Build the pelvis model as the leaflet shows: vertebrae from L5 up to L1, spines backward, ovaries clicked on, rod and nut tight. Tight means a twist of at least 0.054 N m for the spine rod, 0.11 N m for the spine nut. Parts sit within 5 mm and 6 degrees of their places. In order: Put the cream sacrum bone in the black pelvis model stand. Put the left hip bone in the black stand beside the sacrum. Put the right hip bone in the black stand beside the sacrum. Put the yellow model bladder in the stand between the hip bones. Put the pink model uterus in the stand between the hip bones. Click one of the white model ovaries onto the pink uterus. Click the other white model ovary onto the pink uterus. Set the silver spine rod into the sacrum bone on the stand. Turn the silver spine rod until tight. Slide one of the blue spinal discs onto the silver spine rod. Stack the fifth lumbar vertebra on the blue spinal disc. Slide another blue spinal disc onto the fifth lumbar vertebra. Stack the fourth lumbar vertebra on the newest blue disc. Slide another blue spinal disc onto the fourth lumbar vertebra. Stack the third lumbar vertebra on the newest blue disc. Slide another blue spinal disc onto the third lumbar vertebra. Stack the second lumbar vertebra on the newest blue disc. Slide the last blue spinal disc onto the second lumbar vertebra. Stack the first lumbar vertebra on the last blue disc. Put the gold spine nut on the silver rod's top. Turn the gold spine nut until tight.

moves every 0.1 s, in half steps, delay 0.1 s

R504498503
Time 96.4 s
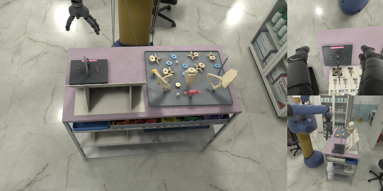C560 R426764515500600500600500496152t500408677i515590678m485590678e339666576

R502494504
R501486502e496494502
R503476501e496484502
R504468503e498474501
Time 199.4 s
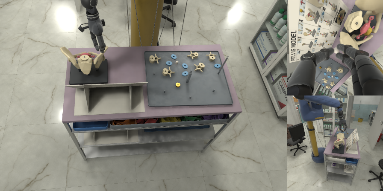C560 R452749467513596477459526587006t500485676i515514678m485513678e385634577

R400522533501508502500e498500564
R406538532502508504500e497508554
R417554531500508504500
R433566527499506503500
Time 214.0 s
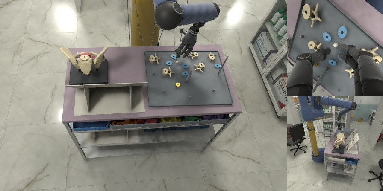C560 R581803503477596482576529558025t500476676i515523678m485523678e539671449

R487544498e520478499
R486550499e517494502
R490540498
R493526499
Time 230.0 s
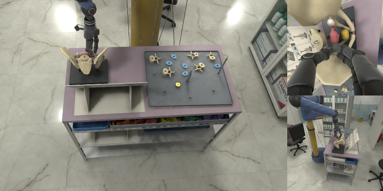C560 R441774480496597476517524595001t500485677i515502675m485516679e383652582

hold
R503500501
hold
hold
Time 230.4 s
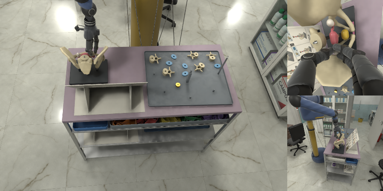C560 R441775480496597476517524595001t500485677i515502675m485516679e383652581

R502506499t500511495i500499500m500485494
R502512499t500517492i500495497m500480491
R500516500i500495498
R499518498m500480491
R497512499t500517492i500496499m500483493
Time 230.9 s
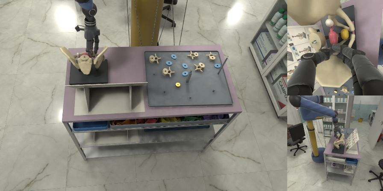C560 R442775481496597476517525595000t500486676i515500673m485515678e383652581

R497506499
R499500498e500506500
R499496498e497506499
R500496500e498502496
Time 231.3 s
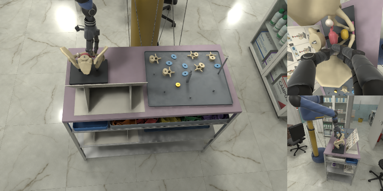C560 R442775481496597476517525595000t500487675i515499673m485516678e383652582

R503496501e501502497
hold
hold
hold
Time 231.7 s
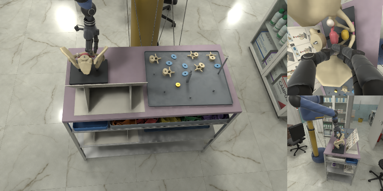C560 R441775480496597476517524595000t500488675i515499673m485517679e383652582

hold
hold
R503496501
R503492501
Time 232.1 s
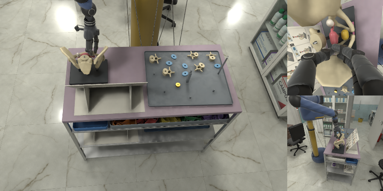C560 R441775480496597476517524595000t500488675i515499673m485517679e383652582

R503490501
hold
R504496498
R504496498t500515493m500480493
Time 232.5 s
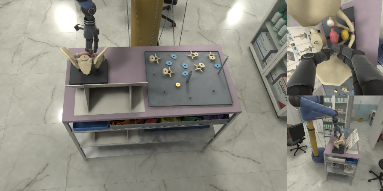C560 R441774480496597476517524595000t500488675i515499673m485517679e383651582

hold
R503498501m500480492
Rt500514494i500497499m500482493
R503500501t500511495i500499500m500484493
R502500499t500509496i500501501m500485494
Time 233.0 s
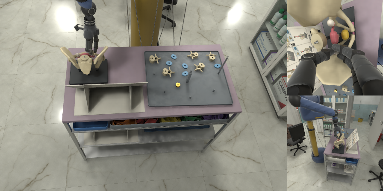C560 R441774480496597476517524595000t500488675i515499673m485517679e383651582

R502502499t500508497i500502501m500486495
R502502499t500507497i500502501m500487495
R502502499i500502501
R500502500t500506497i500502501m500488495
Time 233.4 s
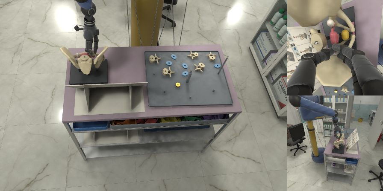C560 R441774480496597476517524595000t500487676i515501674m485517679e383651581

Rt500506498
Ri500503502
Rt500506498m500489496
hold
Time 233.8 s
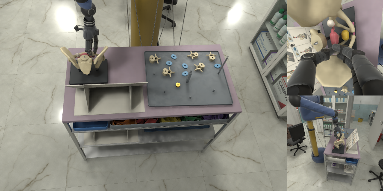C560 R441775480496597476517524595000t500486676i515501674m485516679e383651582

Rt500506498i500504502
R503502501t500505498m500490497
Ri500505502m500491497
R502504499t500504498
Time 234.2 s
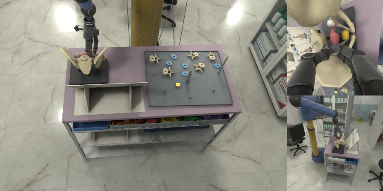C560 R441775480496597476517525595000t500486676i515501674m485516679e383651582

Rt500503499i500504502m500493498
Rt500501500i500501501m500498499
R503504501t500499500i500501500m500501500
Rt500498500i500502501m500502500
Rt500497500i500504501m500504500
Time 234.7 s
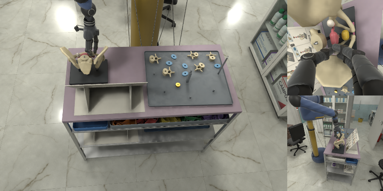C560 R441775480496597476517524595002t500484676i515500673m485517679e383651581

R502502499t500496500i500507502m500504500
Rt500494500i500519504m500506499
Rt500496500i500524505
Ri500527506m500502499
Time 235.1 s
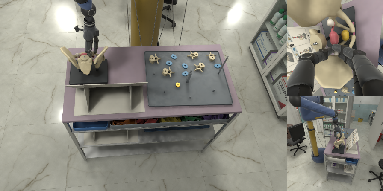C560 R441775480496597476517524595013t500479676i515507674m485523679e383652581

Rt500499500i500519504
Ri500503501m500497500
Ri500495500
R507498501498500501500i500493499
